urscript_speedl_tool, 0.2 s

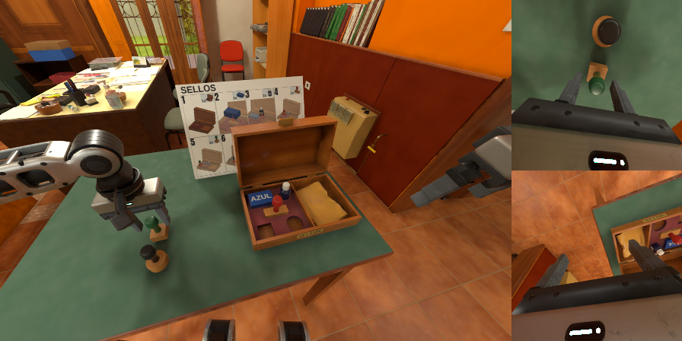R 335 229 185, -4 98 20, -99 0 -16, 110. L -250 375 215, 0 100 -1, -96 0 -28, 52. Base. Camera 430, 0 68 73, 100 0 0

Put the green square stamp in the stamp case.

speedl(in_tool([0.000, 0.000, 0.000, 0.00, 0.00, 0.00]), a=5) # right
rq_move(0) # right
speedl(in_tool([0.000, 0.001, 0.002, 0.00, 0.00, 0.00]), a=5) # left
rq_move(146) # left
set_base([0.000, 0.000, 0.00])
